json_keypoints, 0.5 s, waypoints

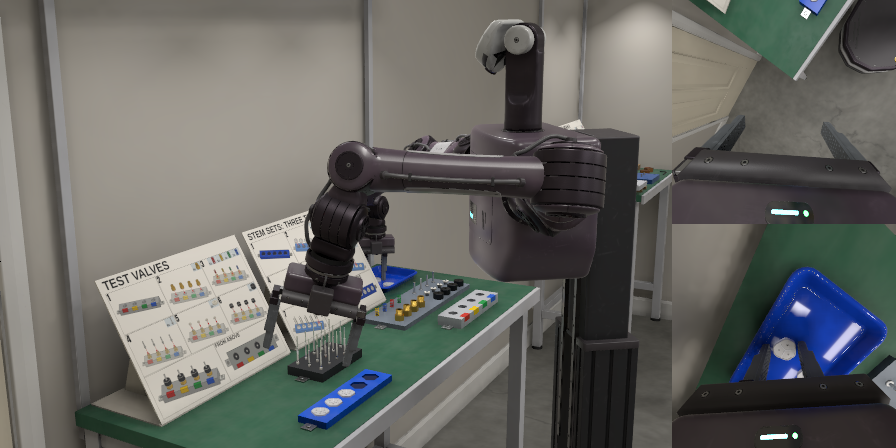R 227 -784 817, 0 0 -100, -100 2 0, 39. L 500 382 1061, 23 -14 -96, -96 12 -25, 110. Base. Camera 571 1554 1519, -10 -97 -22, -99 10 -2
{"right": {"points": [226.1, -784.3, 936.8, 256.1, -784.5, 816.9, 197.1, -783.6, 816.7]}, "left": {"points": [472.2, 399.4, 1176.7, 437.2, 390.3, 1045.1, 562.2, 374.2, 1077.2]}, "base": [0.0, 0.0, 0.000]}

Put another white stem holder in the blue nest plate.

{"right": {"points": [225.9, -783.6, 946.5, 236.4, -783.5, 826.6, 216.4, -783.2, 826.5]}, "left": {"points": [472.1, 399.6, 1176.7, 437.1, 390.5, 1045.1, 562.1, 374.4, 1077.2]}}
